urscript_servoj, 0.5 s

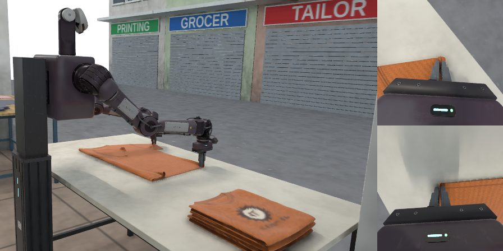R joints 45 6 6 44 -27 -88 -75, 651 -278 14, 0 0 -100, -100 -6 0, 4. L joints 52 9 -41 37 -14 -67 -93, 729 243 18, 36 39 -85, 74 -67 1, 4. Torso joints 751. Base. Camera -579 -1485 524, 67 72 -18, 74 -67 5
servoj([0.7795, 0.1103, 0.0963, 0.7636, -0.4661, -1.5404, -1.3139]) # right
rq_move(245) # right
servoj([0.9101, 0.1560, -0.7093, 0.6483, -0.2422, -1.1722, -1.6192]) # left
rq_move(245) # left
set_torso([0.751])
set_base([0.000, 0.000, 0.0000])

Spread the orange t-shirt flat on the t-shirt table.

servoj([0.7551, 0.1075, 0.1044, 0.7927, -0.4755, -1.5477, -1.3087]) # right
servoj([0.8949, 0.1685, -0.7045, 0.6653, -0.2505, -1.1772, -1.6169]) # left
rq_move(241) # left
set_base([0.000, 0.000, -0.0001])
